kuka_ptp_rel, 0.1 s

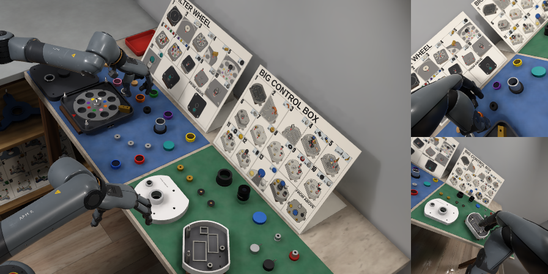R joints 72 121 -59 120 -77 59 -156, 465 -317 1073, 0 0 -100, 100 0 0, 96, tips 17 -13 122, 29 106 123, 6 107 125, -18 107 121. L joints 50 60 -41 105 48 -79 53, 661 232 958, 0 0 -100, -100 -9 0, 36, tips 16 -18 124, 26 -77 126, 6 -64 121, -13 -40 66. Torso joints 578. Base. Camera 291 -1117 2180, 30 64 -71, 93 -35 8

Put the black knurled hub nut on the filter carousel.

L: GRIP(65.9)
L: SET_thumb({thumb_x -0.1, thumb_y 7.8, thumb_z -1.7})
L: SET_index({index_x 0.5, index_y -6.1, index_z -1.4})
L: SET_middle({middle_x 0.0, middle_y 2.4, middle_z -12.5})
